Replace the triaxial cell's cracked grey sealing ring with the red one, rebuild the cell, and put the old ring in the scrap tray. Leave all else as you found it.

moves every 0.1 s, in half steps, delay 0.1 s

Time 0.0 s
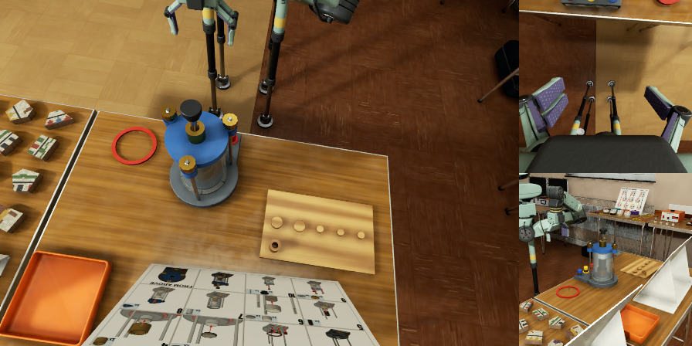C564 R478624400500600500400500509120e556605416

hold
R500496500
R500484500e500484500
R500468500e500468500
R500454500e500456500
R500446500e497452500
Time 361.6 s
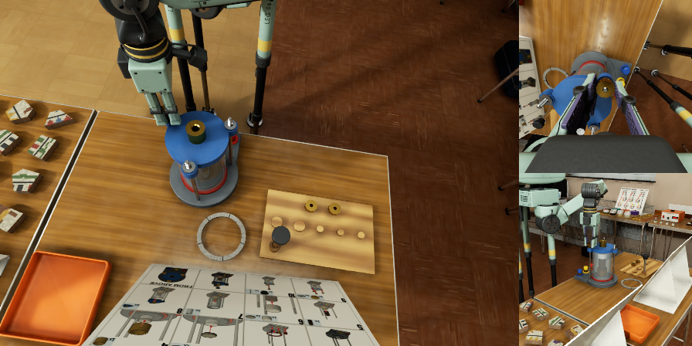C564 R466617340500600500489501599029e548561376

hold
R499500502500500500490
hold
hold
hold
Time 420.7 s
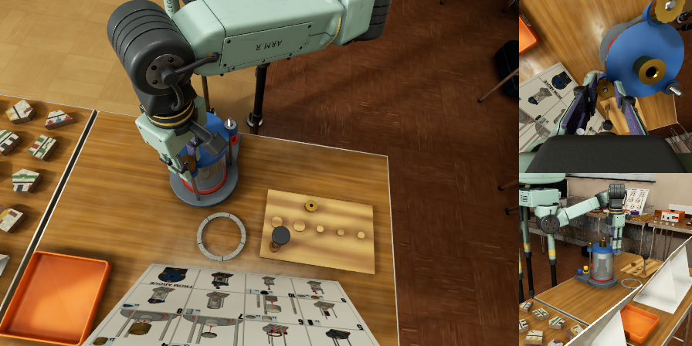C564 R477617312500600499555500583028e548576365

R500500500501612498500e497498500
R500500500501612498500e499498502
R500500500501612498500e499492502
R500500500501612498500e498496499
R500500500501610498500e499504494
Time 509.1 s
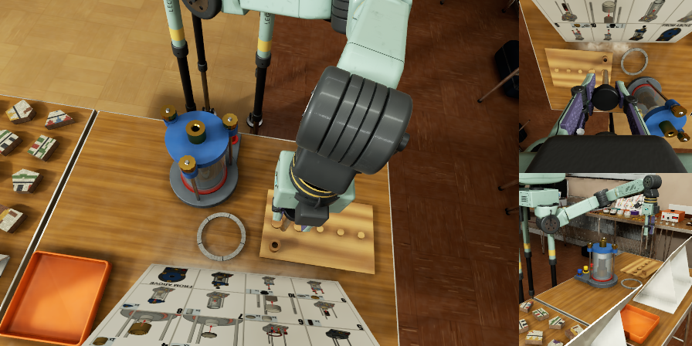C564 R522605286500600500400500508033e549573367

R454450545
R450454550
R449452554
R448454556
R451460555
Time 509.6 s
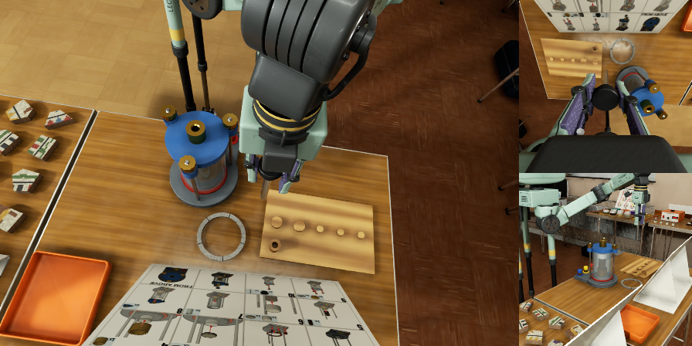C564 R511592296501600499400501508033e548565372

R448472559
R446484559
R440492560e502482520
R440498560
R440498560
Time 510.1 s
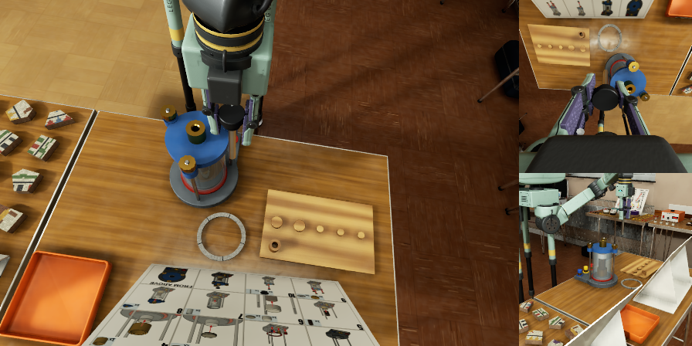C564 R496585313501600499400501508033e548560377

R446498555
R455498546
R463500540
R471500530
R480502522e501506496
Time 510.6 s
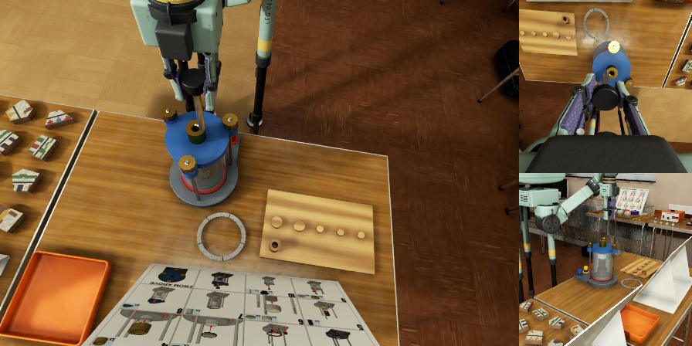C564 R483584326501600500400501509033e547557380

R488504511e504516488
R493508505e504522485
R498510503
R499510502
hold
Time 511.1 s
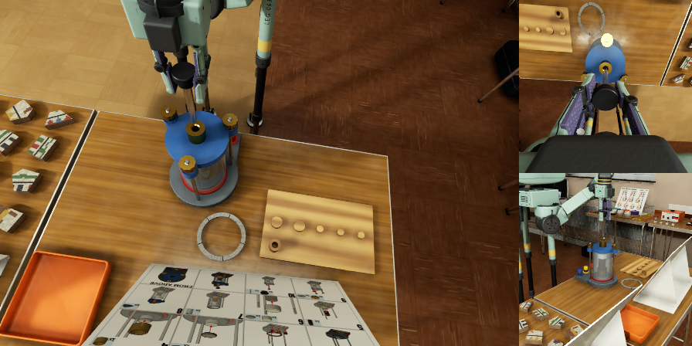C564 R480586329500600500400500508033e548560378

R500502500
hold
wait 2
R501506498
R501512498
R501516498
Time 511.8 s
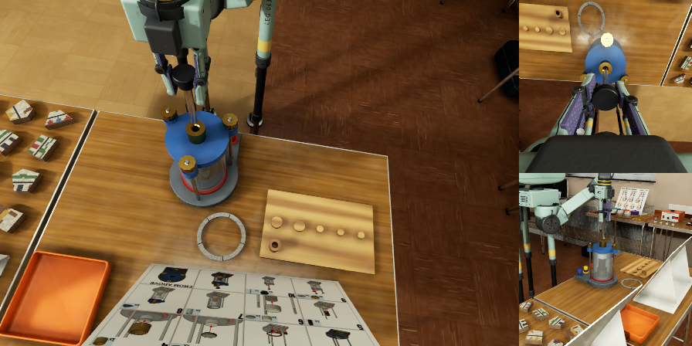C564 R480587329500600500400500508033e548560377

R500514497
R500514497
R500514500
R502514501
R502512501
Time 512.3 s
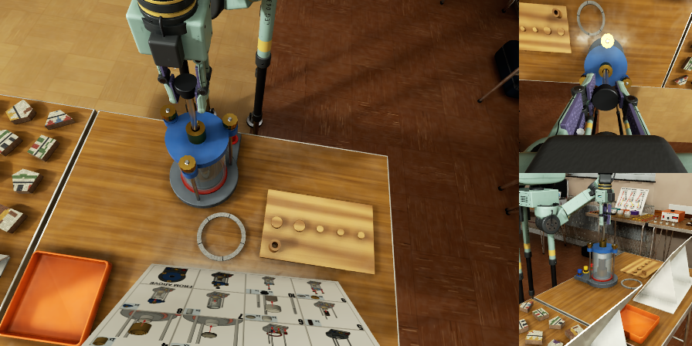C564 R480591329500600500400500508033e549562377

R500512500
R500512500
R500508500
hold
hold
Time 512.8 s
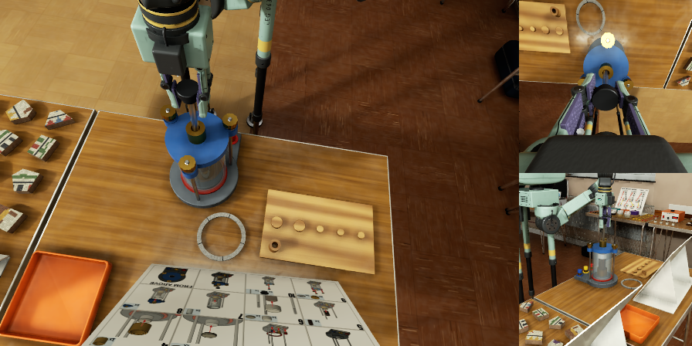C564 R480594329500600500400500508033e550564377

R500510500
R498520499
R500528500
R500530500
R500532500
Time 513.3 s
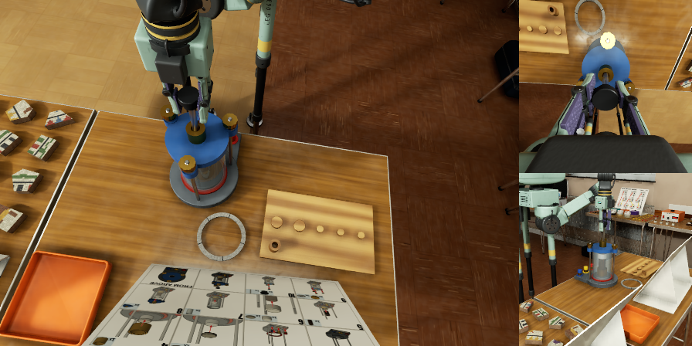C564 R480599329501600500400501508033e551565377

R501530498
R500524500e508506503
R500516500
R500512500
R500510500
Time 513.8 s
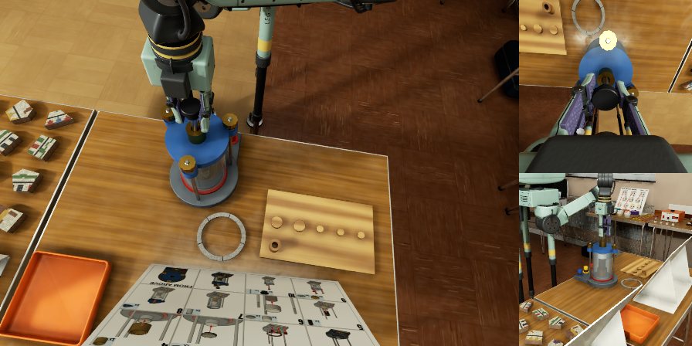C564 R480605329500600500400500508033e552568377

R500508500
R500508500
hold
hold
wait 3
R500502500500500500515
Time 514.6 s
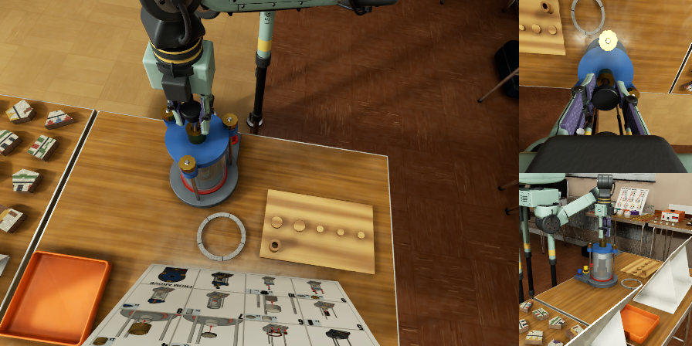C564 R480607329500600500400500508033e553569376

R500500500500500500525
hold
hold
hold
hold
